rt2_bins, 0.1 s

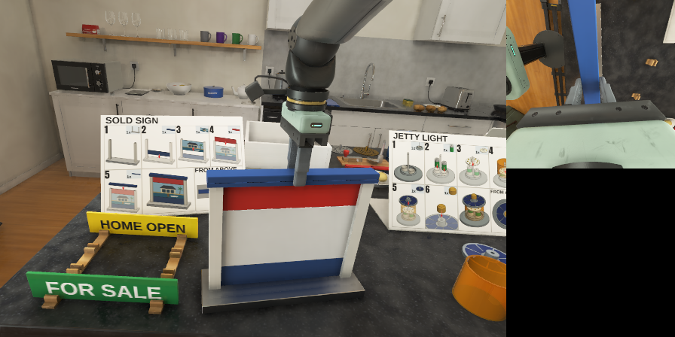R 443 109 272, 0 0 -100, 99 16 0, 31. Camera -31 209 483, 92 -4 -40, -2 -100 6

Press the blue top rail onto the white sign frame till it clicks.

0 128 128 128 128 128 128 93
